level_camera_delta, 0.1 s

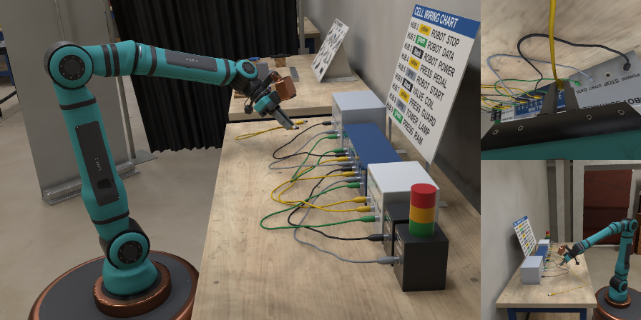R 117 511 1568, 63 72 -30, 43 0 90, 13. Base. Camera 608, -3 37 93, 100 8 0

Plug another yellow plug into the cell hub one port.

R499494454500495500487 B500500500
